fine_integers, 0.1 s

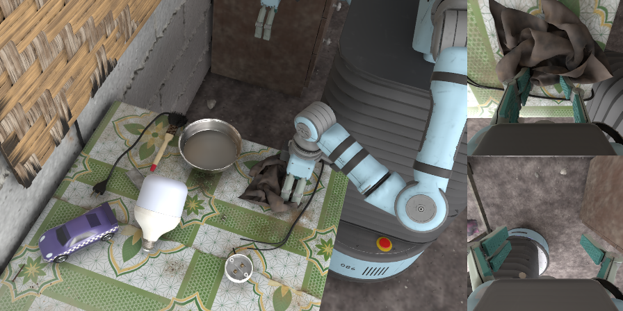R 454 -212 -10, 0 0 -100, 0 -100 0, 120. L 238 336 20, 0 -1 -100, 0 -100 1, 56. Camera 245 949 949, 13 -56 -82, -95 -32 7
45384,-21210,-1044,31410,-1,17,11997,23785,33607,1970,31357,-9,39,5637

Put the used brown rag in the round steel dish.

45419,-21241,-1106,31414,-11,-2,11999,24757,31784,1555,31302,-29,68,5528
